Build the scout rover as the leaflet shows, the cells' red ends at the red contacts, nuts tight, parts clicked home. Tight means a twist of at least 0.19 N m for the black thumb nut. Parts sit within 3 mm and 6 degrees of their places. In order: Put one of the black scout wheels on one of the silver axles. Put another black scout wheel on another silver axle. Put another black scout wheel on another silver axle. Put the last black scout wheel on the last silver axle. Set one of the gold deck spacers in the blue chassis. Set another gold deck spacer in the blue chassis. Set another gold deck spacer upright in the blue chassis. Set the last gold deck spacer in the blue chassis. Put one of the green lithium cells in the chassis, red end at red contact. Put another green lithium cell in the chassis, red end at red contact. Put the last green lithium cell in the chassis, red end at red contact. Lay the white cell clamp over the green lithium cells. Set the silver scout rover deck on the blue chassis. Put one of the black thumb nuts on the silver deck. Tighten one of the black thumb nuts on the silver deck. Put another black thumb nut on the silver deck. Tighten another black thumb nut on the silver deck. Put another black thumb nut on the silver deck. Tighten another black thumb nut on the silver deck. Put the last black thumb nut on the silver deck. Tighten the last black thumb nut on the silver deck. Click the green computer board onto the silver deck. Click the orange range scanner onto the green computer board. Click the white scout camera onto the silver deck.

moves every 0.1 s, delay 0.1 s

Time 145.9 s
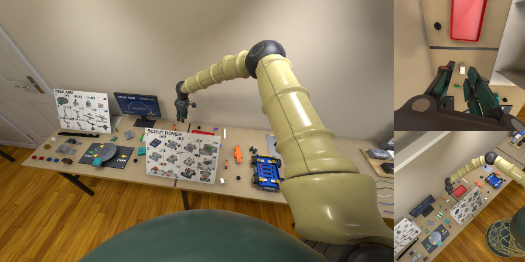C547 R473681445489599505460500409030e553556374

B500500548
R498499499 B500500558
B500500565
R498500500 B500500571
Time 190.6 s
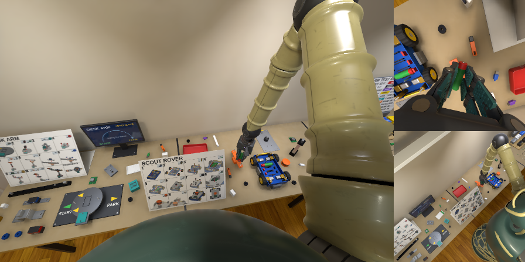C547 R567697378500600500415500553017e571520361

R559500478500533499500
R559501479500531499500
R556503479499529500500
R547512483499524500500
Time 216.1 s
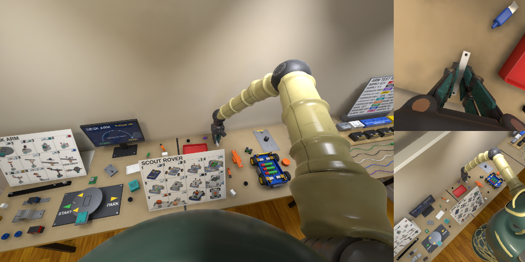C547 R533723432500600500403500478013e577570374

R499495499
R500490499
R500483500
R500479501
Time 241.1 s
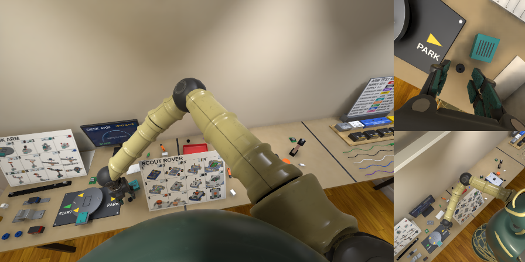C547 R406713326500600500589500546050e493580362

R501508500500499500489
R502517500
R502520500500500500500e502520500
R501519501e508529502
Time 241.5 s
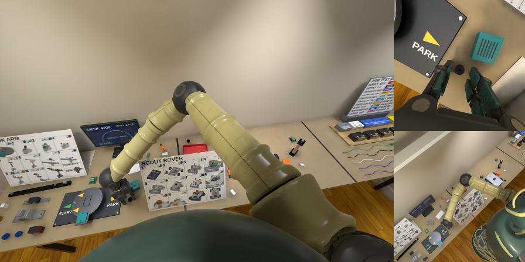C547 R407718326500600500588500547039e493582362

R501515501e508523502
R501509500
hold
R499501499
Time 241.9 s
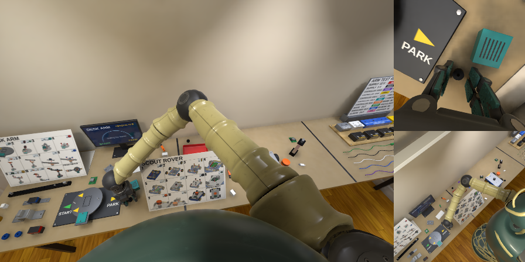C547 R407723327500600500589500546039e495591362

hold
R500501500500500500462
hold
hold
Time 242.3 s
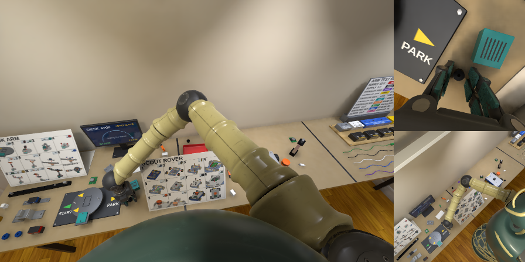C547 R407723327500600500589500546027e495591362

hold
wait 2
R500498500
R500494500
R500487500
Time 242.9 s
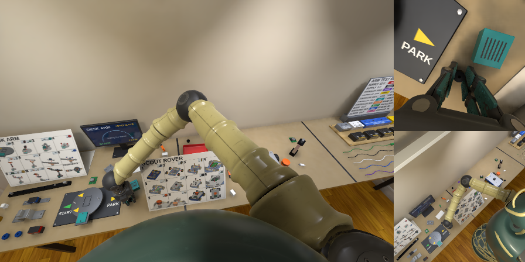C547 R407723327500600500589500546021e495591362

R500481499
R500482499
hold
hold
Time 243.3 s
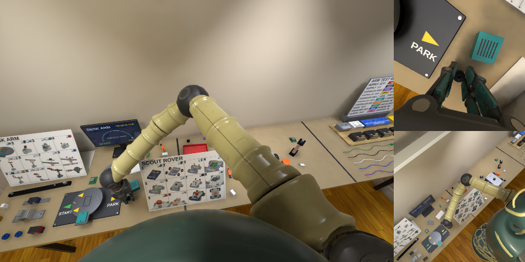C547 R407716327500600500589500546021e496586363

R500500500
hold
R500493500
R500481500
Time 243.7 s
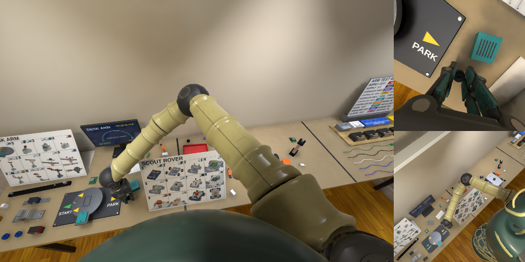C547 R407716326500600500589500546021e496586363

R500465500500501500500
R501450500500502500500
R501440499
R501436500500502499500
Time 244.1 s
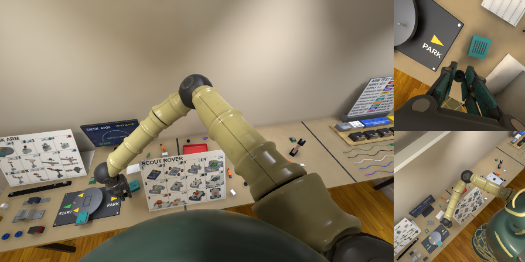C547 R407702326499600500589501545021e499576365

R500436501
R499436501499502499500
R501435501499503500500
R504436502500503500500
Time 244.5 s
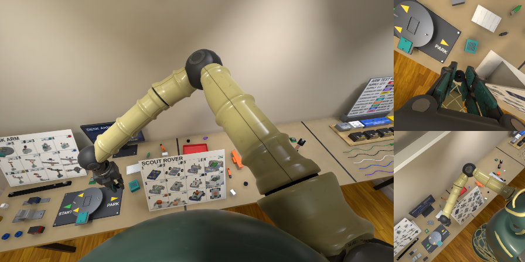C547 R407673327500600501590500543021e505557366

R511441504500502499500
R520448507499502499500
R532458511499503500500
R544468515
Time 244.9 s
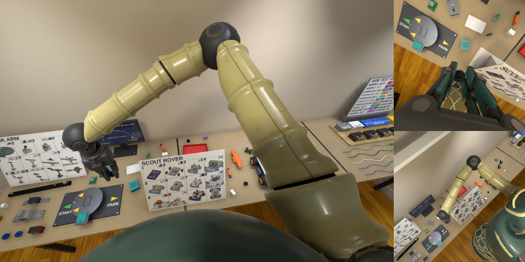C547 R412648328499600501592500539021e516541366

R553480518500502499500
R558490520500503499500
R561497520499504499500
R563500520499503499500
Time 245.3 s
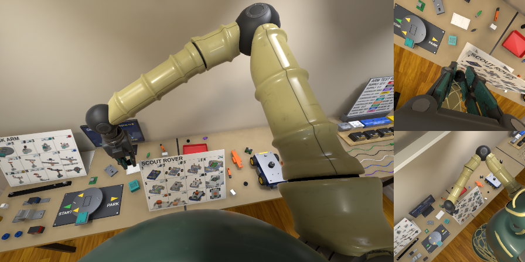C547 R433638336499600501593501536021e540533368

R564501521500503499500
R564501522500503499500
R562501521500503499500
R561502521500503499500
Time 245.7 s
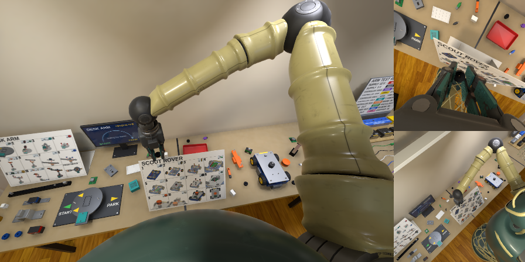C547 R461638345499600500595501531021e570532367

R562502521500504499500
R564501520499504499500
R564500521500503499500e568510475
R562499521500503499500
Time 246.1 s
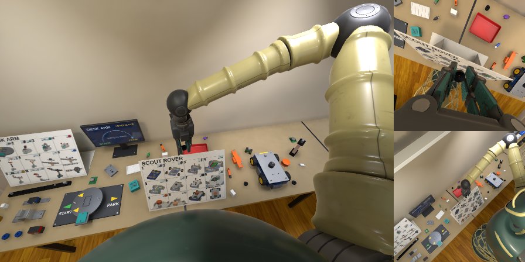C547 R488638354499600500596501526021e599533359

R562498521500504499500
R563499521500504499500
R564500520500503499500
R564501519500503499500e553518460
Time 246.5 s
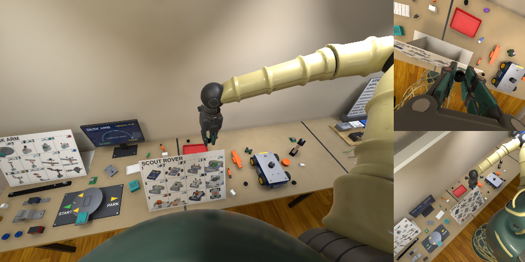C547 R515637363499600500598501522021e627539345

R563502520500503498500e549521460
R562502521500503498500
R562502521500503499500
R561501521500503499500
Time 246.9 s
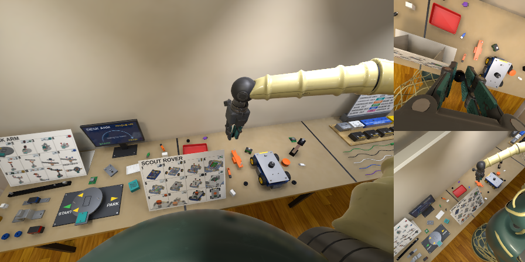C547 R542637372499600500598501517021e649547327

R562501522500503499500
R562501523500503499500
R559507521500503499500
R554516518500503498500
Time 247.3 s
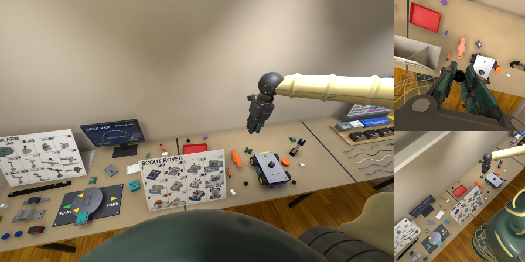C547 R569637381499600500599501513021e663555310

R547528515500503498500
R538540512500502499500
R527552509500502499500
R517561506501503499500e499514506
